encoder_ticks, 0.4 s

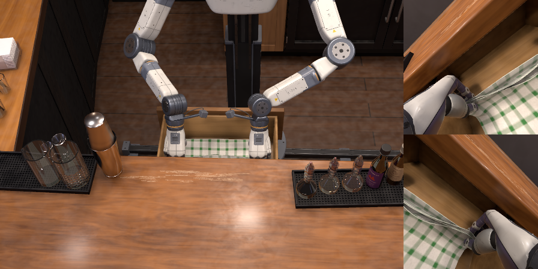R joints 26 31 -40 88 20 -63 37, 582 -211 925, -7 0 -100, 100 0 -7, 0, tips 15 35 125, 21 52 126, 2 49 127, -13 48 122, -27 48 109. L joints 56 22 -88 82 26 -63 76, 581 54 925, -7 0 -100, -100 -1 7, 0, tips 16 -37 126, 22 -52 126, 4 -51 126, -13 -47 122, -27 -49 109. Torso joints 901. Base. Camera 1639 40 2453, -61 -10 -79, -7 100 -7
2343,2398,1591,3051,2280,1328,2466,0,15,35,125,21,52,126,2,49,127,-13,48,122,-27,48,109,2681,2298,1045,2978,2347,1326,2910,0,16,-37,126,22,-52,126,4,-51,126,-13,-47,122,-27,-49,109,901,0,0,2048

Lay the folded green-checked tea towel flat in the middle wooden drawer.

2351,2350,1585,2926,2215,1467,2465,0,19,71,109,19,32,117,5,38,121,-13,47,122,-27,48,109,2650,2250,1041,2849,2252,1425,2934,0,19,-74,108,19,-31,117,5,-41,120,-13,-47,122,-27,-49,109,901,0,0,2048
